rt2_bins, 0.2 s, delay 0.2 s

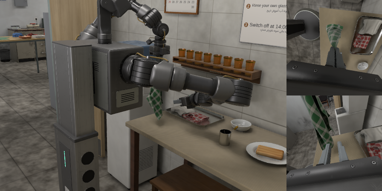R 480 -64 175, 1 94 -34, 100 -1 0, 20. L 441 55 356, 0 0 -100, 99 -14 0, 2. Base. Camera -636 -1086 689, 61 73 -31, 77 -64 2

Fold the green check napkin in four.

0 128 129 128 128 128 128 208 128 128 128 128 128 117 252 128 128 128
